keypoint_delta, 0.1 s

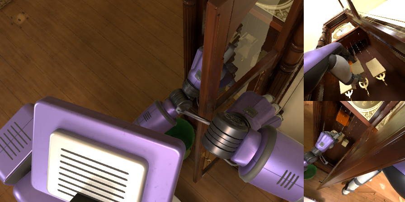R 182 1049 375, 0 100 0, 70 0 72, 168, tips 26 -18 216, 37 182 218, 7 183 219, -22 184 213, -49 181 180. L 255 1214 777, 80 2 60, -2 100 -1, 43, tips 26 -32 218, 27 -128 219, 11 -75 115, -17 -71 103, -38 -72 93. Camera 2264, -9 91 41, 100 10 0

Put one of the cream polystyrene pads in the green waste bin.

R500500500500500500500500500 L491493491501484501499514501t501482498i502518497m500498497r499499497l500499497
